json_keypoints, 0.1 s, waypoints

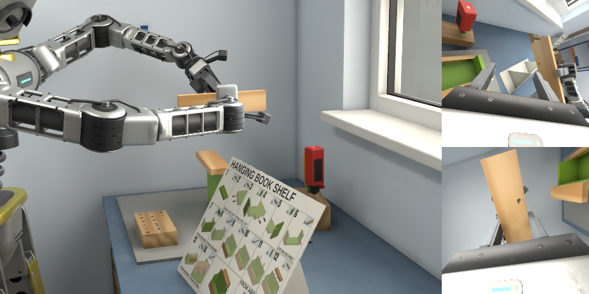R 575 78 382, -3 100 0, 0 0 -100, 49. L 582 202 369, 56 -63 -54, -31 -76 57, 80. Base. Camera 550 -1457 613, 1 98 -22, 100 -1 -3
{"right": {"points": [578.5, -41.7, 381.5, 574.8, 78.2, 416.3, 574.8, 78.2, 346.9]}, "left": {"points": [515.1, 277.4, 433.6, 566.5, 163.6, 397.3, 597.7, 239.9, 340.4]}, "base": [0.0, 0.0, 0.000]}

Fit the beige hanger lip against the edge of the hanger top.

{"right": {"points": [578.8, -41.7, 382.0, 574.9, 78.3, 411.5, 575.1, 78.2, 352.1]}, "left": {"points": [538.3, 312.2, 391.7, 530.5, 221.7, 298.7, 605.5, 286.2, 283.4]}}
